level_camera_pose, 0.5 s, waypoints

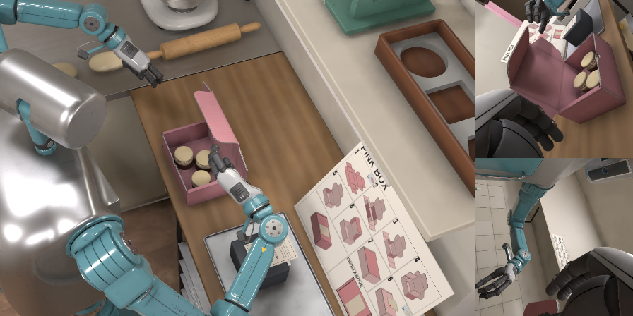R 37 1238 821, -17 30 94, -68 -73 11, 29, tips 16 39 125, 22 79 126, 4 86 126. L -179 1292 1119, 28 95 11, -80 17 57, 36, tips 15 -21 124, 21 -72 125, 4 -72 125. Base. Camera 2353, 5 83 56, 100 -6 0
R509809455483530594432427511029t500500500i500500500m500500500 L455823530528595511420517557036t500500500i500500500m500500500 B500500500

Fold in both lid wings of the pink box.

R510808453481532593427432509031t499493501i499496500m500492500 Li500499500
